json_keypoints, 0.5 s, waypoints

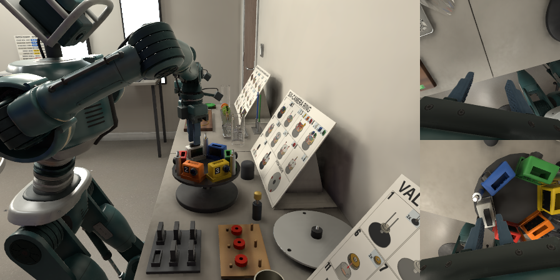R 380 64 172, 0 0 -100, 50 -86 0, 24. L 349 330 197, 0 0 -100, -51 -86 0, 62. Base. Camera 424 -774 505, 1 93 -37, 100 -2 -2
{"right": {"points": [379.8, 64.3, 291.8, 369.1, 83.3, 171.7, 391.3, 45.3, 171.8]}, "left": {"points": [349.2, 330.3, 317.3, 328.4, 294.5, 197.5, 370.1, 365.3, 197.2]}, "base": [0.0, 0.0, 0.000]}

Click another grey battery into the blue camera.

{"right": {"points": [379.7, -45.5, 311.9, 361.9, -32.5, 191.9, 397.0, -59.0, 191.9]}, "left": {"points": [349.1, 330.1, 317.3, 328.3, 294.4, 197.4, 370.0, 365.2, 197.2]}, "base": [-0.2, -0.1, 0.000]}
